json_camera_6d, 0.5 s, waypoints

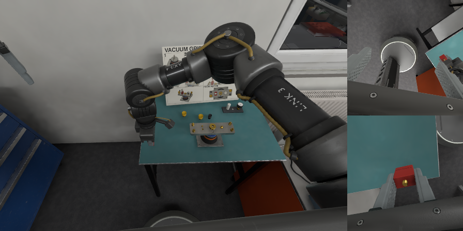R -94 99 632, 0 63 78, 4 78 -62, 31. L -368 -51 309, 0 63 78, 74 -53 42, 110. Base. Camera 629, 0 -63 -78
{"right": {"position": [-0.094, 0.099, 0.632], "rotation": [0.999, -0.027, 0.023, 0.036, 0.780, -0.625], "gripper": 0.031}, "left": {"position": [-0.368, -0.051, 0.309], "rotation": [-0.674, -0.574, 0.464, 0.738, -0.527, 0.421], "gripper": 0.110}, "base": [0.000, 0.000, 0.000]}

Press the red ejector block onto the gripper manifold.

{"right": {"position": [0.077, 0.023, 0.600], "rotation": [0.999, -0.026, 0.021, 0.033, 0.776, -0.630], "gripper": 0.000}, "left": {"position": [-0.367, -0.051, 0.309], "rotation": [-0.674, -0.575, 0.464, 0.738, -0.526, 0.422], "gripper": 0.110}, "base": [0.000, 0.000, 0.000]}
